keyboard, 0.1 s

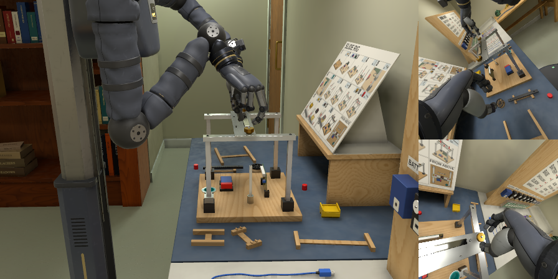R 94 262 996, 0 100 0, 77 0 -64, 31, tips 15 23 125, 24 70 126, 6 70 125, -10 40 66, -21 39 59. L 82 320 1375, 2 99 -14, -16 14 98, 33, tips 15 -23 124, 23 -70 125, 6 -71 125, -10 -40 66, -22 -39 59. Base. Camera 1362, -1 30 95, 100 2 0

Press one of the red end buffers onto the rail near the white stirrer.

R> x1
